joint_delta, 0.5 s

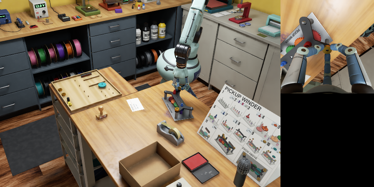R joints 79 24 119 16 37 -159, 53 -412 884, -1 2 -100, 39 92 1, 21, tips 0 -18 147, 16 9 146, -16 10 146. Torso joints 233. Base. Camera 539 -1807 1824, -40 73 -56, 88 48 1

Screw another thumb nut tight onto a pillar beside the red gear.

R500498502500497990485t500509496i491497496m508492495
